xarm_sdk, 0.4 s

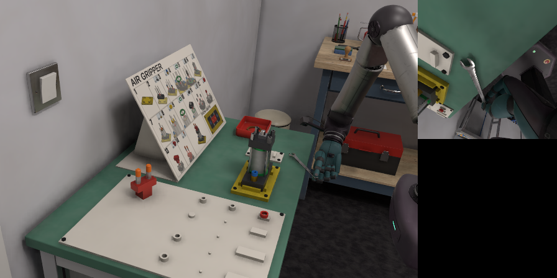R 340 -139 -5, 9 100 0, 0 0 -100, 0, tips 15 41 124, 17 54 125, 6 44 67, -10 40 59, -21 41 54. Base. Camera 344 881 588, 27 -85 -46, -94 -33 6
arm.set_servo_cartesian([340.5, -139.0, -5.2, -90.0, 0.0, -5.4])
arm.set_gripper_position(0)
arm.move_thumb(14.9, 41.1, 124.1)
arm.move_index(16.8, 53.8, 125.0)
arm.move_middle(6.1, 43.6, 66.8)
arm.move_ring(-9.7, 40.2, 58.9)
arm.move_little(-21.5, 40.6, 53.8)
base.move(0.0, 0.0, 0.0)

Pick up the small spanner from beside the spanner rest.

arm.set_servo_cartesian([340.3, -139.1, 12.8, -90.0, 0.0, -5.4])
arm.move_thumb(16.2, 54.2, 119.4)
arm.move_index(18.6, 42.0, 120.3)
arm.move_middle(6.1, 44.7, 63.2)
arm.move_ring(-9.7, 41.0, 57.2)
arm.move_little(-21.7, 42.0, 50.6)
base.move(0.0, 0.2, 0.0)
